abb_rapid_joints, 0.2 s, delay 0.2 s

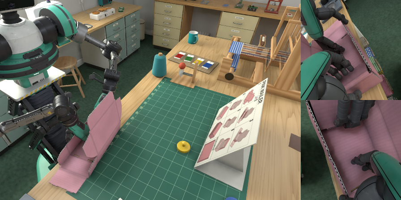R joints 49 38 -56 107 57 -93 11, 408 -120 927, -34 -33 -88, 64 61 -47, 77, tips 16 19 123, 21 106 124, 1 116 123, -12 107 121, -28 103 103. L joints 44 41 -55 109 73 -67 -29, 409 48 926, -1 2 -100, -18 98 2, 42, tips 17 -28 124, 22 -85 125, 4 -85 125, -12 -81 122, -28 -81 109. Torso joints 331. Base. Camera 949 -414 1615, -39 66 -64, 85 53 3
T_ROB_R: MoveAbsJ [49.3,38.4,-56.5,106.8,57.2,-92.8,11.2], vmax, fine, tool0;
T_ROB_R: g_MoveTo 77.4;
T_ROB_R: Set_thumb [16.2,18.6,123.1];
T_ROB_R: Set_index [21.5,105.7,124.2];
T_ROB_R: Set_middle [1.2,116.3,123.2];
T_ROB_R: Set_ring [-12.3,106.5,121.4];
T_ROB_R: Set_little [-28.0,103.3,102.9];
T_ROB_L: MoveAbsJ [43.9,41.5,-54.8,108.5,73.4,-66.8,-28.6], vmax, fine, tool0;
T_ROB_L: g_MoveTo 42.1;
T_ROB_L: Set_thumb [16.9,-27.6,123.8];
T_ROB_L: Set_index [21.6,-84.7,125.3];
T_ROB_L: Set_middle [4.3,-84.7,124.8];
T_ROB_L: Set_ring [-12.3,-81.1,121.7];
T_ROB_L: Set_little [-28.0,-81.5,109.3];
Set_torso [330.8];
Set_base [0.0,0.0,0.0];

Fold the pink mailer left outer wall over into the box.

T_ROB_R: MoveAbsJ [49.5,37.6,-57.3,105.0,58.0,-94.2,10.4], vmax, fine, tool0;
T_ROB_R: g_MoveTo 75.2;
T_ROB_R: Set_thumb [21.9,22.6,125.3];
T_ROB_R: Set_index [21.7,106.0,124.0];
T_ROB_R: Set_middle [3.9,115.2,124.2];
T_ROB_R: Set_ring [-12.2,106.2,121.4];
T_ROB_R: Set_little [-28.3,104.3,102.1];
T_ROB_L: MoveAbsJ [44.1,41.3,-54.8,108.3,73.4,-66.9,-28.6], vmax, fine, tool0;
T_ROB_L: g_MoveTo 60.1;
T_ROB_L: Set_thumb [14.9,-13.7,124.2];
T_ROB_L: Set_index [20.6,-88.7,125.3];
T_ROB_L: Set_middle [4.3,-87.5,124.8];
T_ROB_L: Set_ring [-12.3,-80.1,121.7];
T_ROB_L: Set_little [-27.9,-83.7,109.2];
Set_base [-0.2,0.0,0.0];
